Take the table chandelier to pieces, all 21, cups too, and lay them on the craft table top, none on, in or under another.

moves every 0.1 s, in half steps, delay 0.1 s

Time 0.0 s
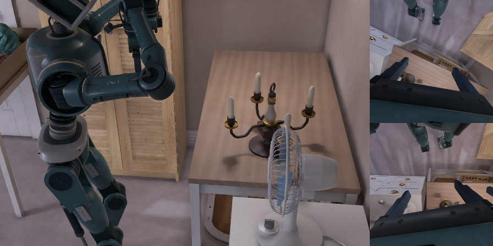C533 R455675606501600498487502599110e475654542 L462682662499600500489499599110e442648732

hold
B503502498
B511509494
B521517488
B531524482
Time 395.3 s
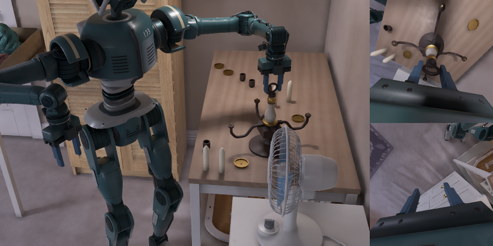C533 R404718539506600493557502582060e330669567 L573716636500600501596500527041e556677707

L501500498499398498500
L501500498499398498500
L501500498500398500500
L501500498500396500500
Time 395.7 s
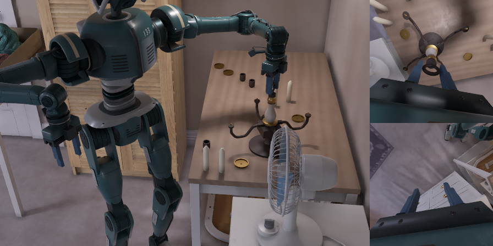C533 R404718539506600493557503582060e330668568 L574716635500600501552499586041e556676707

L501500498500396500500
L501500498500398500500
L501500498500398500500
L502500499499400498500
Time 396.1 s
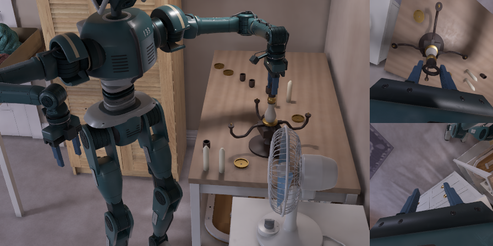C533 R404718539506600493557502582060e330668568 L574716635499600500470499595041e556677707

L502500499500404500500e500494500
L499500498500414500500
L499502498500436500500
L500502500500460500500
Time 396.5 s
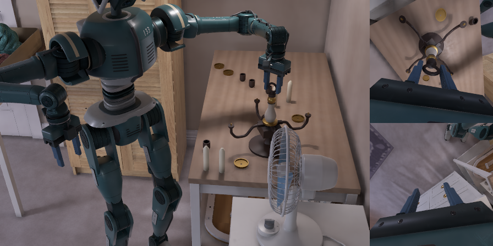C533 R404718539506600493557503582060e330667568 L575716635499600500421499561041e556677707

L500502500500480500500
hold
hold
L499500498500500500517
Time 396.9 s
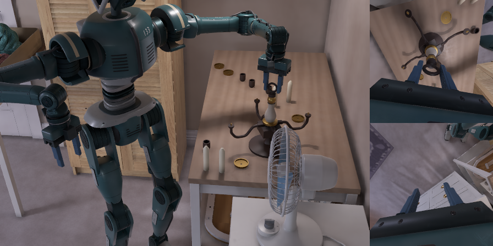C533 R404718539506600493557502582060e330667568 L575716635499600500416499554041e556677707

hold
hold
hold
hold
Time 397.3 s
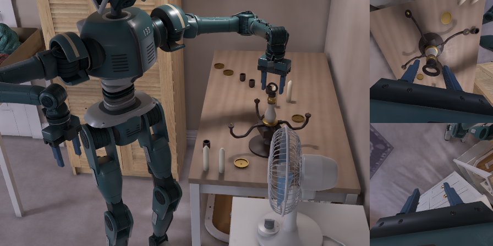C533 R404718539506600493557502582060e330667568 L575716635499600500416499554058e556677707

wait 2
L500500500500518500500
L500500500500540500500
L500500500500564500500
L500500500500584500500
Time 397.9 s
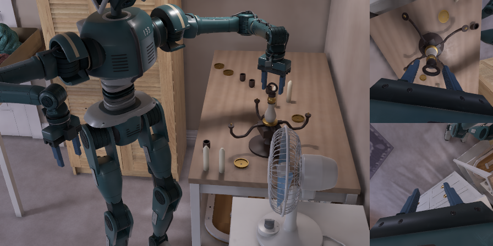C533 R404718539506600493557502582060e330667568 L575716635499600500428499569058e556677707

L500500500500598500500
L500500500500600500500
L501500502500602500500
L501500502500602500500
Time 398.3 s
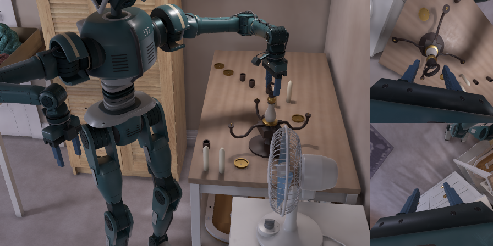C533 R404718539506600493557502582060e330667568 L574716635499600500481499598058e556677707

L500500500500602500500e501492502
L500500500500602500500
L502500499500602500500
L501500502500602500500
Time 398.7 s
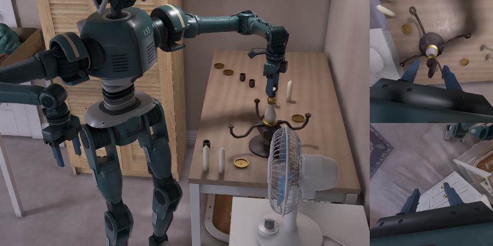C533 R404718539506600493557502582060e330667568 L574716635500600501561500579058e556676707

L500500500500604500500
L500500500500604500500
L500500500500602500500
L500500500500604500500
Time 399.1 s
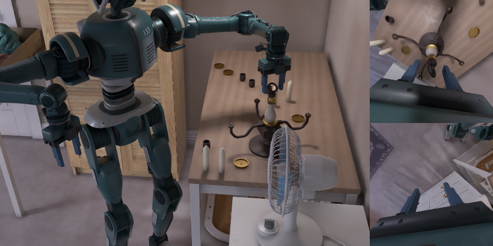C533 R404718539506600493557502582060e330667568 L573716635500600501599500516058e556676707

L500500500500604500500
L499500498500602500500
L499500498500602500500e501494502
L500500500499602498500
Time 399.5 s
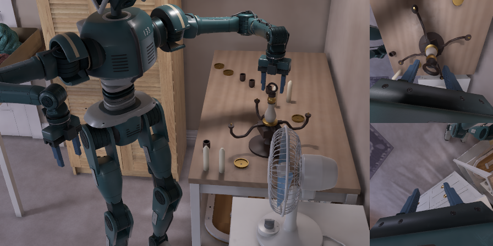C533 R404718539506600493557502582060e330667568 L573716636500600500588500452058e556677707

L501500502499604498500
L500500500500604500500
L500500500500602500500
L500500500500600500500
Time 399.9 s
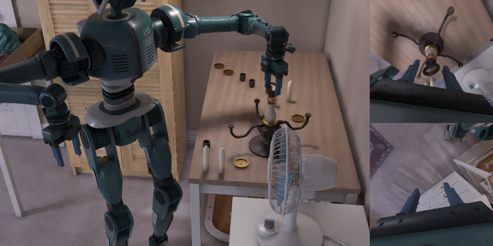C533 R404718539506600493557502582060e330668568 L574716636501600500530499405058e556676707

L500500500500594500500
L500500500500584500500
L500500500500562500500
L500500500500540500500
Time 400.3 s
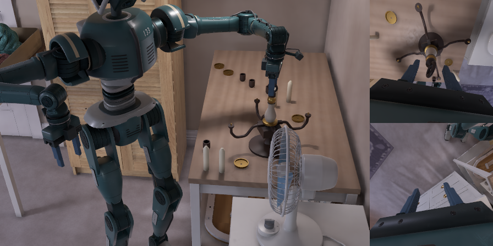C533 R404718539506600493557502582060e330668568 L574716636500600499458499409058e556676707

L500500500500520500500
hold
hold
L500500500500500500495
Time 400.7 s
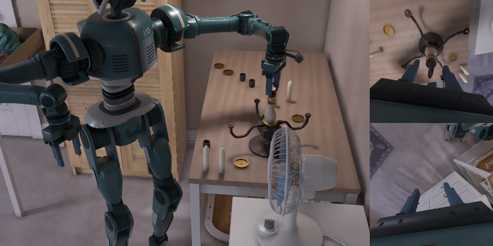C533 R404718539506600493557502582060e330668568 L575716636500600499446499416058e556676707

hold
L500500500500500500495
L500500500500500500495
L500500500500500500495
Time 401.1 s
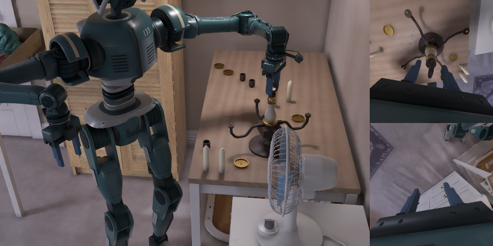C533 R404718539506600493557502582060e330668568 L575716636500600499446499416050e556676707

L500500500500500500495
L500500500500498500495
L500500500500498500495
L500500500500500500495
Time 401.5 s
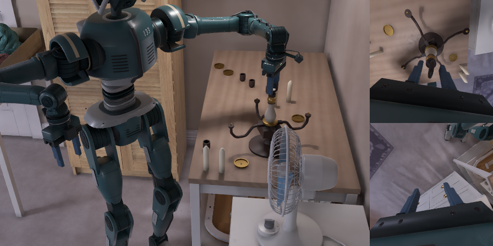C533 R404718539506600493557502582060e330668568 L575716636500600499446499416038e556676707

L500500500500500500495
L500500500500500500495
L500500500500500500495
L500500500500500500495
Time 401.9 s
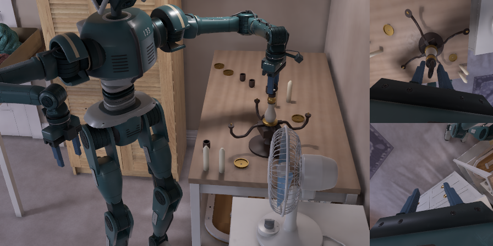C533 R404718539506600493557502582060e330668568 L575716636500600499446499416030e556676707

L500500500500500500495
L500500500500500500495
L500500500500500500495
L500500500500500500495
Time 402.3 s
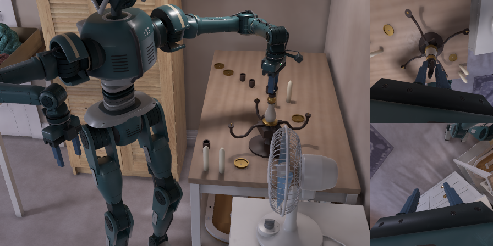C533 R404718539506600493557502582060e330668568 L575716636500600499446499416018e556676707

L500500500500500500495
L500500500500500500495
L500500500500500500496
L500500500500500500497
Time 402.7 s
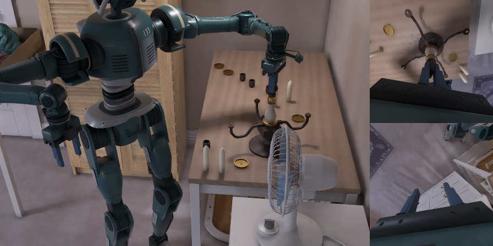C533 R404718539506600493557502582060e330668568 L575716636500600499446499416008e556676707

hold
L499500498500500500497
hold
hold
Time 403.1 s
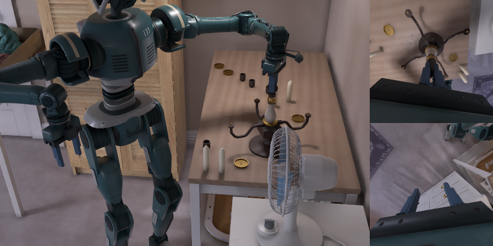C533 R404718539506600493557502582060e330668568 L575716636500600499446499416007e556676707

hold
L499500498500482500500
L500500500500462500500
L500500500500436500500e501494502
L500500500500414500500e501492502
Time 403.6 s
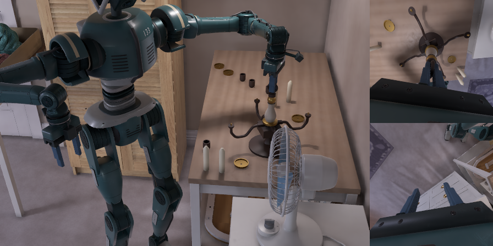C533 R404718539506600493557502582060e330668568 L575716636500600499458499409007e556677707

L499500498500402500500
L499500498500398500500
L499500498500398500500
L499500498500398500500
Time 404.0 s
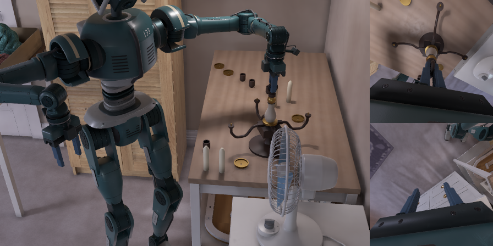C533 R404718539506600493557502582060e330668568 L574716637501600500533499406007e556676707

L499500498500398500500
L499500498500398500500
L499500498500398500500
L499500498500398500500
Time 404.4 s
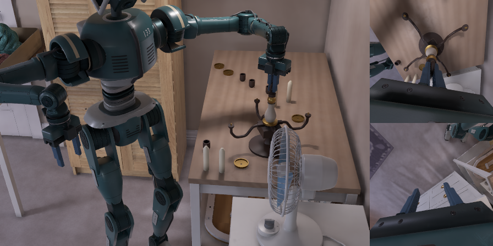C533 R404718539506600493557502582060e330668567 L573716636501600500588499453007e556676707

L499500498500396500500e500496500
L499500498500398500500e500494500
L499500498500396500500
L499500498500398500500
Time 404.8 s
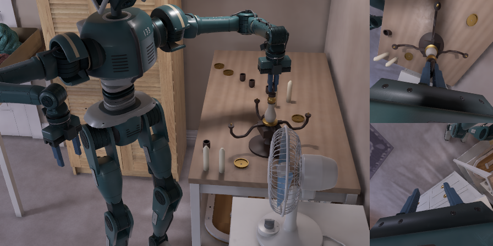C533 R404718539506600493557503582060e330667568 L573716636500600501598499518007e556676707

L499500498500396500500
L499500498500398500500
L499500498500398500500
L499500498500398500500
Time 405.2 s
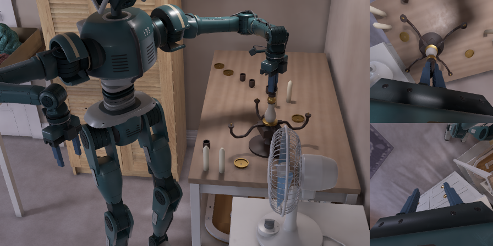C533 R404718539506600493557503582060e330667568 L574716635500600501559499581007e556676707

L500500500500398500500
L500500500500396500500e501496502
L502500499500396500500e501494502
L502500499500398500500
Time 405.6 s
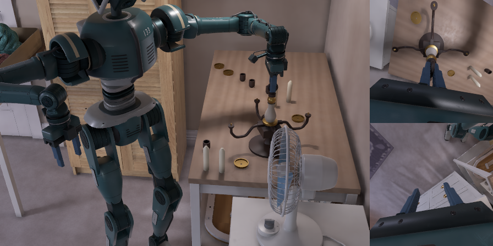C533 R404718539506600493557502582060e330668568 L574715635499600500479499598007e556676707

L502500499500404500500
L502502499500414500500
L502502499500438500500
L502502499500458500500
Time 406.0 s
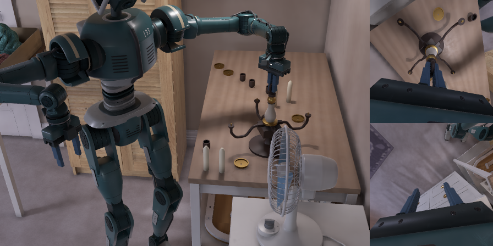C533 R404718539506600493557502582060e330668568 L575715635499600500428499569007e556677707

L502502499500480500500
L502502499500494500500
hold
hold
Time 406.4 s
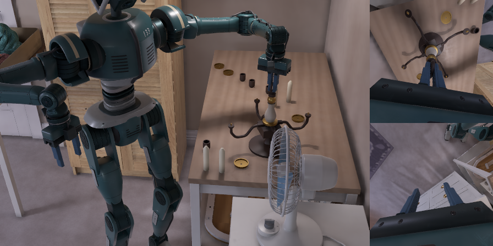C533 R404718539506600493557502582060e330668568 L575715635499600500416499554007e556677707

L502502499500500500540
L502500499500500500540
L500500500500502500540
L500500500500502500540
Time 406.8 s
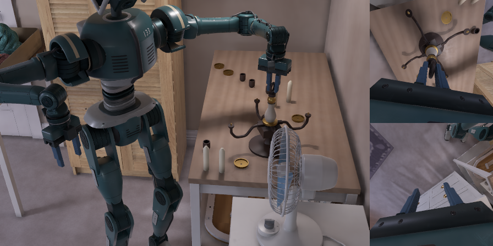C533 R404718539506600493557502582060e330668568 L575716635499600500416499554023e556677707

hold
L500500500
hold
hold
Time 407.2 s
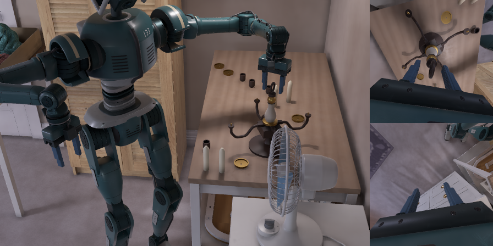C533 R404718539506600493557502582060e330668568 L575716635499600500416499554058e556677707

hold
L500500500500518500500
L500500500500538500500
L500500500500564500500
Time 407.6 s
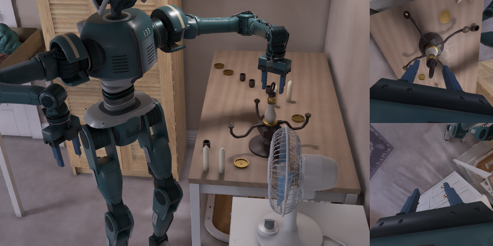C533 R404718539506600493557502582060e330668568 L575715635499600500424499565058e556677707

L500500500500584500500
L500500500500596500500
L500500500500602500500
L500500500500604500500e501492502
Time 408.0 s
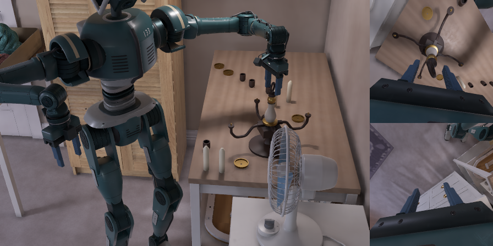C533 R404718539506600493557502582060e330668568 L575715635499600500481499598058e556677707

L500500500500604500500
L500498500500602500500
L498500501500602500500
L499500498500602500500
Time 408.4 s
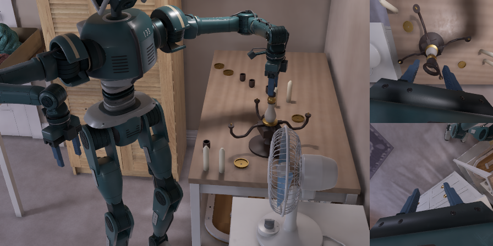C533 R404718539506600493557502582060e330668568 L574715635500600501554500584058e556676707

L500500500500600500500
L500500500500602500500
L498500501500604500500
L498500501500604500500
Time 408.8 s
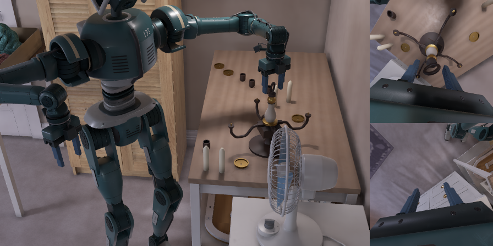C533 R404718539506600493557502582060e330668567 L573715635500600501597500525058e556677707

L500500500500602500500e500494500
L502500499500602500500e501492502
L502500499500602500500
L501500502500602500500
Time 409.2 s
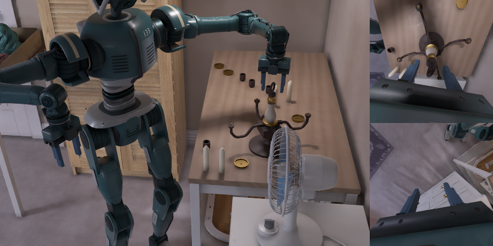C533 R404718539506600493557502582060e330669568 L573716636500600500587500451058e557676707

L500498500499602498500
L500500500499602498500
L499502498500602500500
L500502500500604500500
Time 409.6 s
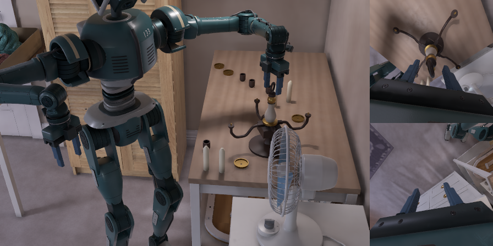C533 R404718539506600493557502582060e330669567 L574715636501600500531499405058e557676707

L500500500500602500500
L500498500500594500500
L500500500500584500500e500494500
L500500500500562500500
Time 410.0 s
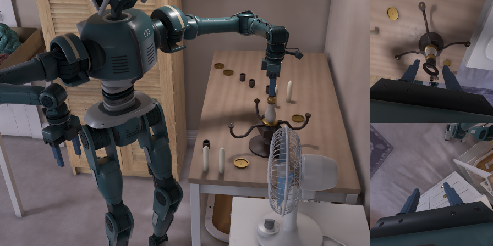C533 R404718539506600493557502582060e330669567 L574715636500600499470499405058e557676707

L498500501500542500500
L498502501500520500500
L500500500500506500500
hold
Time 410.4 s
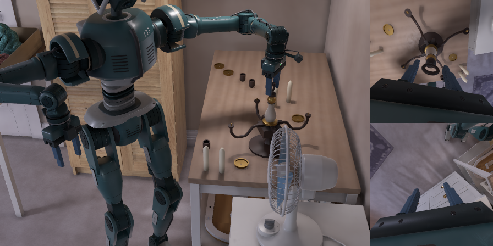C533 R404718539506600493557502582060e330668568 L574716636500600499446499416058e556676707

hold
L500500500500500500495
hold
L500500500500500500495
hold
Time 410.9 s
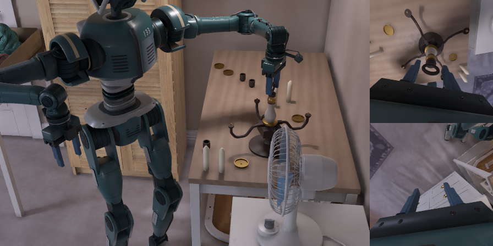C533 R404718539506600493557502582060e330668568 L574715636500600499446499416053e556676707

L500500500500498500495
hold
L500500500500500500495
hold
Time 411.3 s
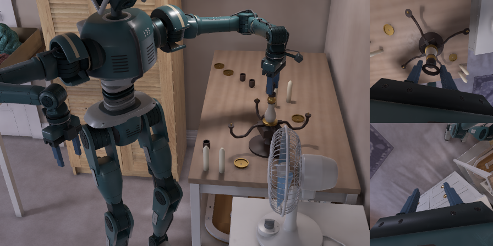C533 R404718539506600493557502582060e330668568 L574715636500600499446499416043e556676707

hold
hold
L498500499500500500495
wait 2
L499500498500482500500
L499500498500462500500
